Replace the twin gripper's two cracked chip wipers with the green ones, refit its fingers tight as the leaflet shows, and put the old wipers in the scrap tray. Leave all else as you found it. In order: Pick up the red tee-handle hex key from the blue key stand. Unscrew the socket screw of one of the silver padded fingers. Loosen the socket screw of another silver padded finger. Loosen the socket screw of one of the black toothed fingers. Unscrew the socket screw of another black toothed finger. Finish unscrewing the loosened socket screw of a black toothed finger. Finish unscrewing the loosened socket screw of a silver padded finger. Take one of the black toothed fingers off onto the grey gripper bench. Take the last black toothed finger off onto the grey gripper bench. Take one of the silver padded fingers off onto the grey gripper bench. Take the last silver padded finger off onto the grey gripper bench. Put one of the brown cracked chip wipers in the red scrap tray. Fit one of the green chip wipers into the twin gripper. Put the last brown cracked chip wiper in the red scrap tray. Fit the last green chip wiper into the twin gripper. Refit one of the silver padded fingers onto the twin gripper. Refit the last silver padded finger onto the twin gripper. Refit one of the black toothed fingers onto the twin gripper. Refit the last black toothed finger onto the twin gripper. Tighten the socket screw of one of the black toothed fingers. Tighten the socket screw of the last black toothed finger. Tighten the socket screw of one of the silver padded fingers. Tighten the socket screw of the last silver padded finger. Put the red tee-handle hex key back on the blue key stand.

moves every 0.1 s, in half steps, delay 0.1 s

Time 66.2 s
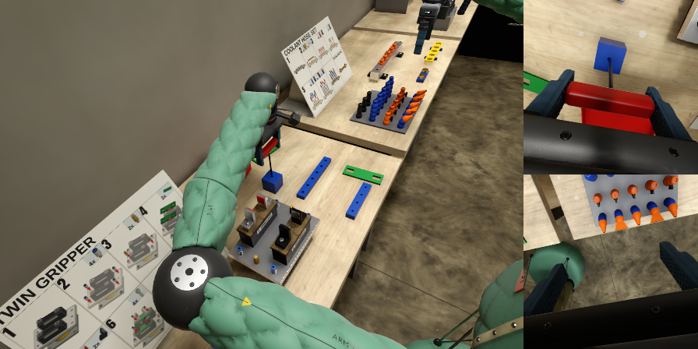C545 R616615493501600499555500584110e724611454 L487652421499600502446501416083e462609296

L502466496498502499500e510486516
Le507494512
L499496497
hold
L499494493500496500500
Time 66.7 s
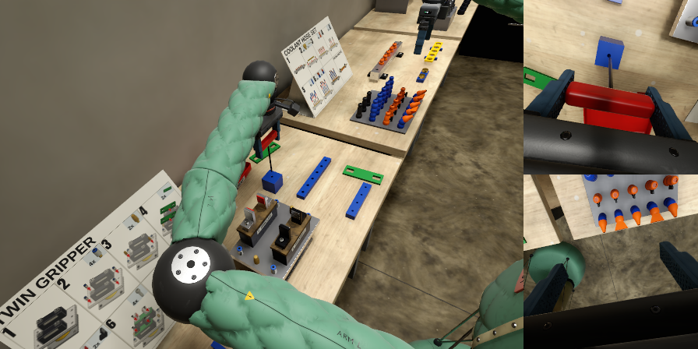C545 R616615493501600499555500584110e724611454 L487647421500600501446500416083e464605297

L497482474500484500500
L493468450500470500500
L485454429502464501500
L478446415500462500500
L475440411501462498500
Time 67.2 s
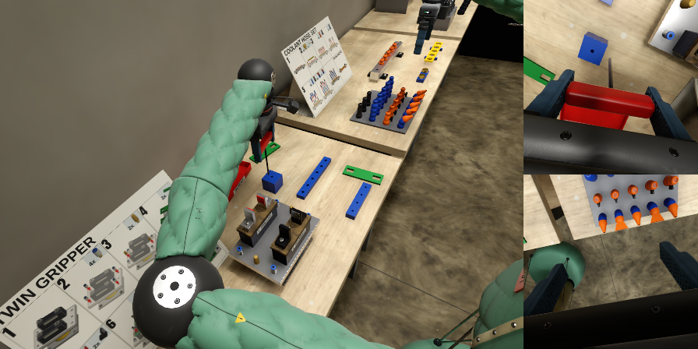C545 R616615493501600499555500584110e724611454 L485640410499600501465501406083e461601288

L478438410501462498500
L482438412498462499500e491468430
L482434407498460499500
L480434407498462499500
L478438406500462500500
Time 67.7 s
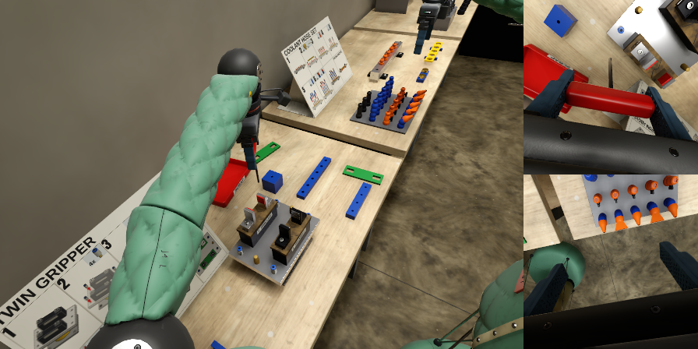C545 R616615493501600499555500584110e724611454 L479625387499600501500501400083e457593266

L477454403500462500500
L475470398500462500500e498488415
L476490400498462499500e498498415
L480508411498462499500e497508426
L491530445500464500500e495516454
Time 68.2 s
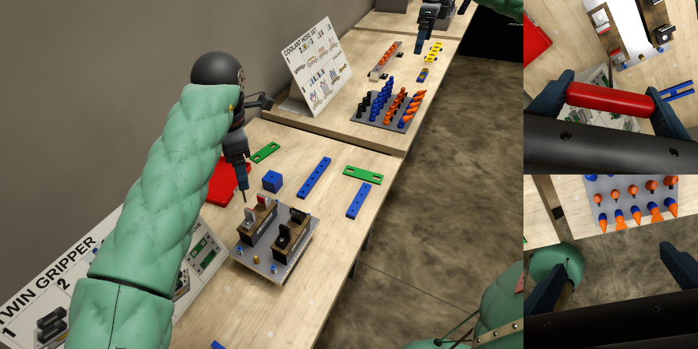C545 R616615493501600499555500584110e724612454 L472617362499600501534501406083e456589241

L498540475500458500500e495516482
L503530495500432500500
L503510499500406500500e506482505
L503496499500394500500e511468505
L503494499502392501500
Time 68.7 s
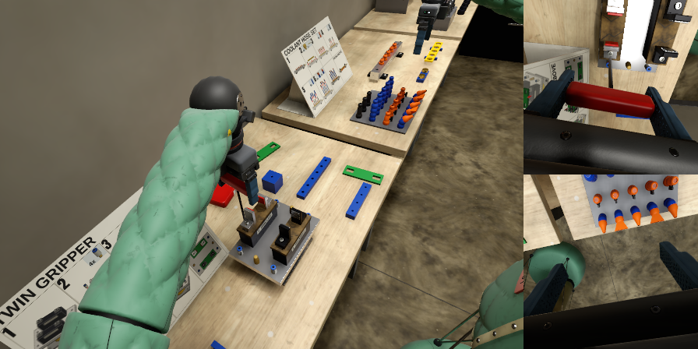C545 R616615494501600499555500584110e724612454 L471624358499600500582501443083e456589233

L503494499502390501500
L501498498502388501500e512470508
L501498498500388500500
L501498498501390498500e514466507
L501496498500390500500
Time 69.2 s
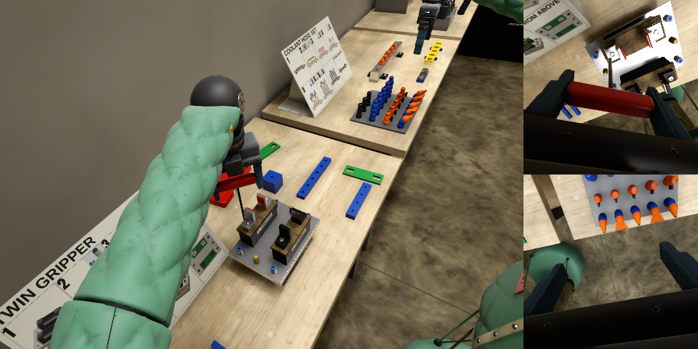C545 R616615493501600499555500584110e724612454 L472624358499600499592501539083e460580232

L501494498502396501500
L501496498502434501500
hold
L499498497500496500500
hold
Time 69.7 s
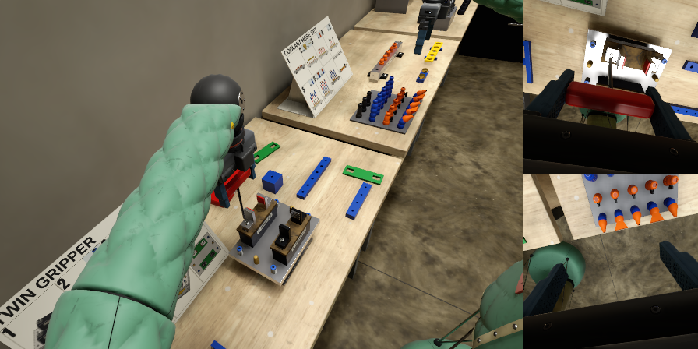C545 R616615493501600499555500584110e724611454 L472624358500600500555501584083e462574231

hold
L504508500
L506516501498500499500
L504518502
L500512500
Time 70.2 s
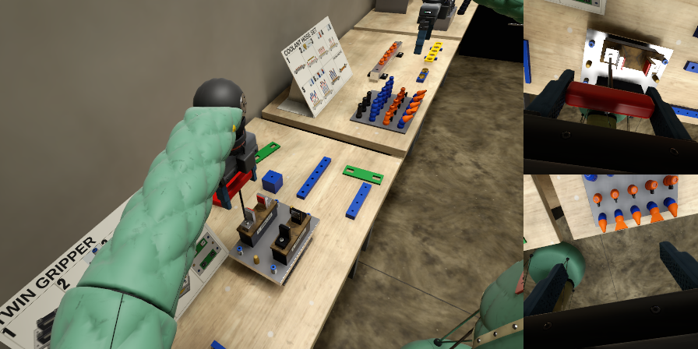C545 R616615493501600499555500584110e724612454 L472626359500600499554501584083e462575232

L501508498
L502504496
L503504495
L502504496e498502510
L502502496e499500511
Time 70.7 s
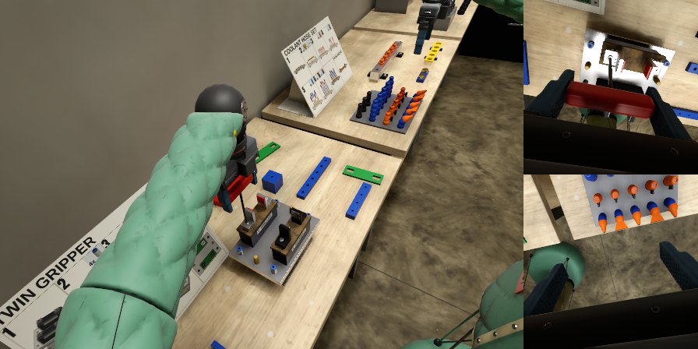C545 R616615493501600499555500584110e724612454 L472629359500600499554501584083e461576233

Le499500513
hold
hold
L501498498501454498500
L501496498500408500500e514472513
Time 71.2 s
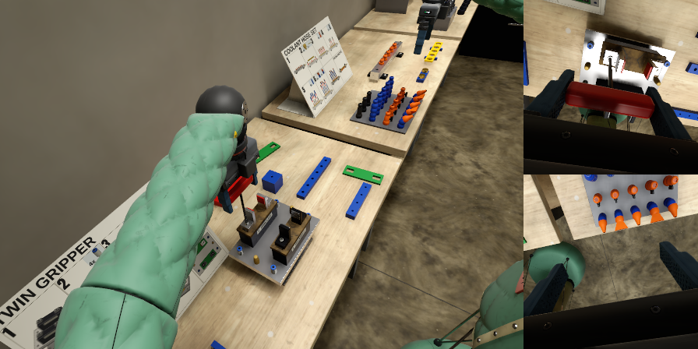C545 R616615493501600499555500584110e724612454 L472629359500600499552501585083e462575233

L501498498500388500500
L501496498498388499500e520462514
L501496498498388499500
L502496496498388499500
L502496496498386499500e525456516
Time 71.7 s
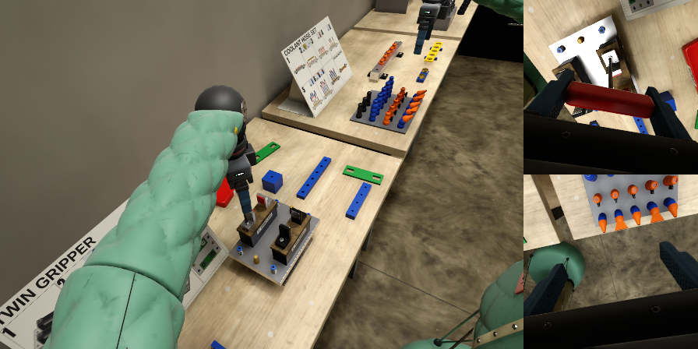C545 R616615493501600499555500584110e724612454 L472629359500600499456501590083e467566233

L502496496498394499500
L502492496498438499500
L504488497499492497500
L504472497499524497500
L504462497501540498500
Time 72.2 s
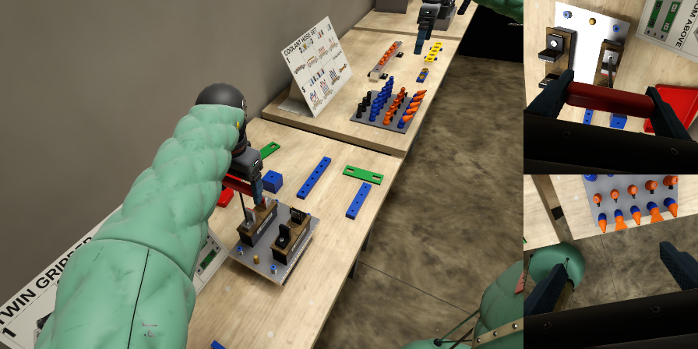C545 R616615493501600499555500584110e724612454 L473628359501600499416501554083e472558233

L502470496500570500500
L502486496500598500500e475536510
L502496496501610498500e473542511
L500498496501612498500
L500498496500612500500
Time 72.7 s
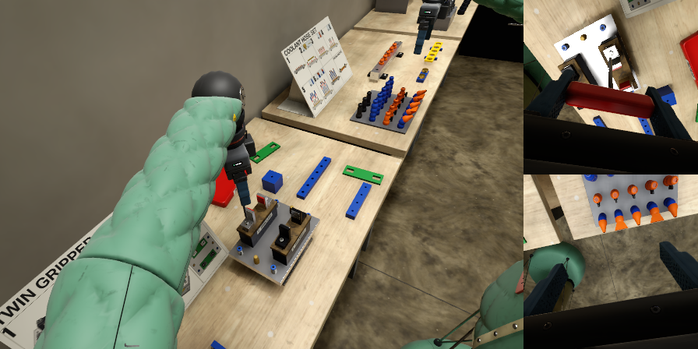C545 R616615493501600499555500584110e724611454 L473623359501600499477501597083e468564233

L502498496502614501500e476544513
L502500496503614499500
L502500496501614498500e478542514
L500498496500612500500
L500496496502614501500e482536514
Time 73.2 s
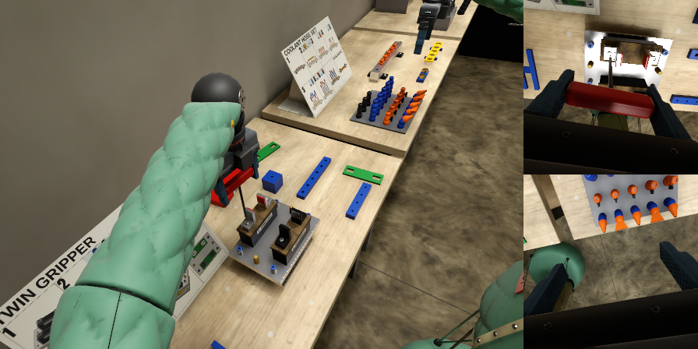C545 R616615493501600499555500584110e724612454 L472623359501600499572501570083e461576233

L500498496500616500500
L500496496500612500500
L500498496501612498500e484536515
L500496496501614498500
L502496496501614498500
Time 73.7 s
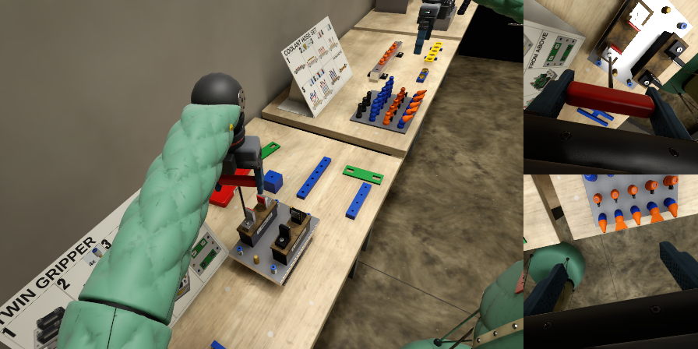C545 R616615493501600499555500584110e724612454 L472623359500600499596500473083e457585234

L501498498500614500500e487536518
L499496497500614500500
L499494497500614500500e490530517
L499498497501614498500
L499498497501612498500e490530517
